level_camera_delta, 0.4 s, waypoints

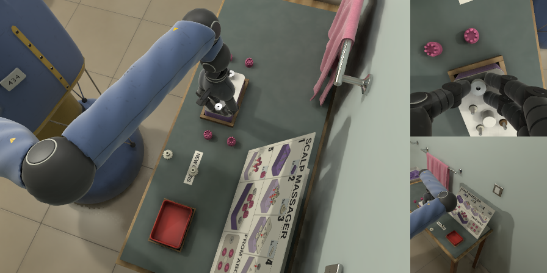R -16 1028 516, 1 100 0, -77 1 64, 18, tips 0 -23 177, 15 18 178, -15 18 178. Camera 1114, -5 93 37, 100 5 0

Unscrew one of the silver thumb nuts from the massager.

R500500500500500500494t500500500i500497501m500492500
